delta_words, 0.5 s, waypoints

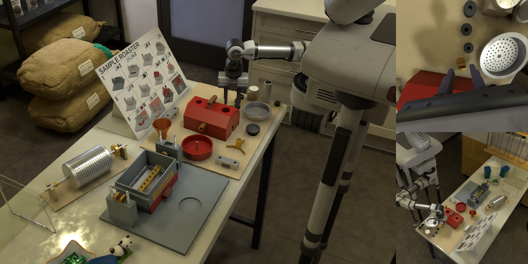R 132 880 1314, 0 100 0, 100 0 -7, 35. Base. Camera 947, 0 62 79, 100 0 0

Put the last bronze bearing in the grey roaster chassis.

R left 2 down 31 away 1 cw 1 B500500500
